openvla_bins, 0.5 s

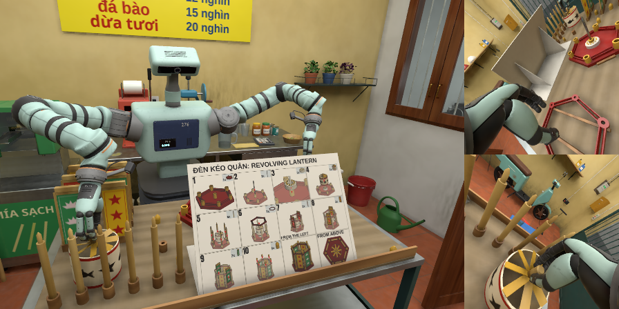R -316 180 623, -4 94 33, 4 33 -94, 9, tips 12 29 104, 18 51 105, 3 50 104. L 273 1 1013, -4 94 33, 21 -31 93, 40, tips 13 -13 104, 18 -66 105, 4 -66 105. Base. Camera 510, 3 -94 -33

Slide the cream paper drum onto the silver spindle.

130 80 112 128 128 128 0 128 128 128 128 128 128 128 128 128 128 128 128 128 128 128 128 128 128 128 128 128 128 128 128 128 128 128 128
